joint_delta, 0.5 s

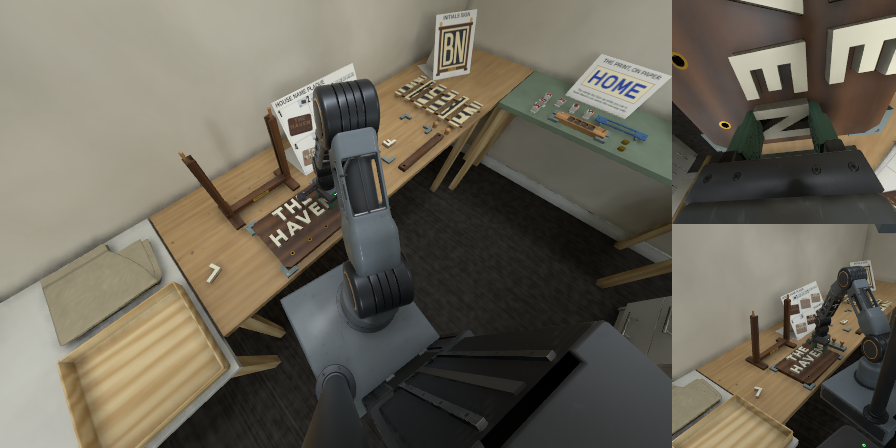R joints 15 41 113 -1 25 -117, 458 -107 785, 0 -1 -100, 98 22 0, 55. Torso joints 486. Base. Head -31 60. Camera -3 132 1497, 43 -26 -87, -52 -86 0

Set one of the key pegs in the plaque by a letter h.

R500490504501505499515 B500500500
